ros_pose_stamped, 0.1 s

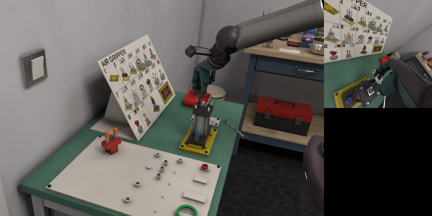R 512 -60 171, -1 1 -100, 58 -82 -1, 15, tips 15 32 124, 24 62 125, 6 62 125, -10 40 66, -21 39 60. Base. Camera 344 881 588, 27 -85 -46, -94 -33 6
pose: {position: {x: 0.5123, y: -0.0596, z: 0.1705}, orientation: {x: -0.953, y: -0.304, z: 0.002, w: 0.007}}
gripper: {position: 0.0145}
thumb: {thumb_x: 0.0151, thumb_y: 0.0322, thumb_z: 0.1243}
index: {index_x: 0.0240, index_y: 0.0617, index_z: 0.1254}
middle: {middle_x: 0.0061, middle_y: 0.0617, middle_z: 0.1249}
ring: {ring_x: -0.0101, ring_y: 0.0400, ring_z: 0.0661}
little: {little_x: -0.0211, little_y: 0.0389, little_z: 0.0598}
base: {forward: 0.0000, left: 0.0000, turn_left: 0.000}

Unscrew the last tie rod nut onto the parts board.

pose: {position: {x: 0.5135, y: -0.0589, z: 0.1710}, orientation: {x: -1.000, y: 0.010, z: -0.001, w: 0.003}}
gripper: {position: 0.0147}
thumb: {thumb_x: 0.0151, thumb_y: 0.0321, thumb_z: 0.1242}
index: {index_x: 0.0240, index_y: 0.0625, index_z: 0.1255}
middle: {middle_x: 0.0061, middle_y: 0.0620, middle_z: 0.1250}
ring: {ring_x: -0.0102, ring_y: 0.0399, ring_z: 0.0661}
little: {little_x: -0.0208, little_y: 0.0389, little_z: 0.0598}
